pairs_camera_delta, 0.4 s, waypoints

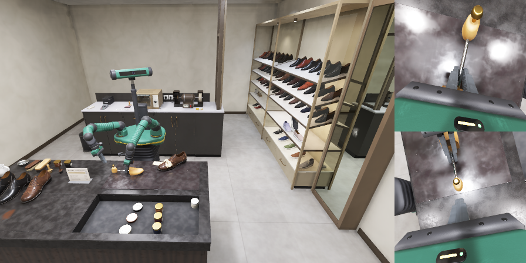R -816 268 1720, 34 85 39, -3 42 -91, 0. L -638 357 1756, -29 86 42, 4 -43 90, 13. Base. Camera 2045, 0 -91 -43

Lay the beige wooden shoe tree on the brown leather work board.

R: position x=+0 y=+0 z=+0 grip=+1 | L: position x=+0 y=+3 z=+3 rotation rx=+0.0 ry=+0.1 rz=-0.1 grip=-11 | base forward=+0 left=+0 turn_left=+0.0
